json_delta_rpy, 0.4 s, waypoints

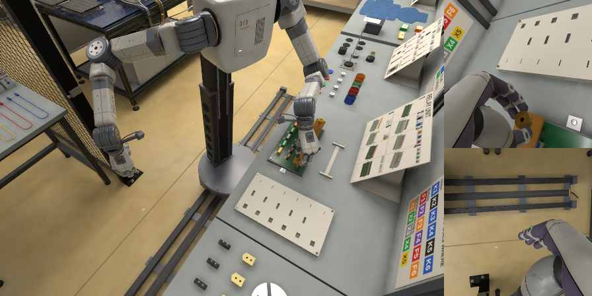R 62 -582 101, -66 24 -71, 67 -24 -71, 96, tips 15 -12 123, 21 106 124, 4 106 125, -13 107 122, -28 104 102. L 497 -13 90, -1 -2 -100, -92 39 0, 18, tips 16 -29 124, 24 -63 125, 6 -61 125, -10 -43 56, -22 -42 51. Base. Camera 786 -628 910, -51 37 -78, 60 80 -2

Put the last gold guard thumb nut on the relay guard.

{"right": {"position": {"x": 0.1, "y": 0.7, "z": -0.5}, "rotation": {"roll": -0.1, "pitch": -0.8, "yaw": 0.2}, "thumb": {"thumb_x": 0.0, "thumb_y": 0.1, "thumb_z": 0.0}}, "left": {"position": {"x": -0.2, "y": 0.7, "z": 0.8}, "rotation": {"roll": 0.0, "pitch": 0.3, "yaw": -46.4}, "grip": 0.03, "thumb": {"thumb_x": -0.2, "thumb_y": -11.4, "thumb_z": -3.1}, "index": {"index_x": -1.1, "index_y": 6.0, "index_z": -1.7}, "middle": {"middle_x": 0.2, "middle_y": 5.8, "middle_z": -1.7}, "ring": {"ring_x": 0.1, "ring_y": 0.4, "ring_z": -0.1}, "little": {"little_x": 0.6, "little_y": 0.7, "little_z": 0.6}}, "base": {"forward": 0.0, "left": -0.1, "turn_left": 0.0}}
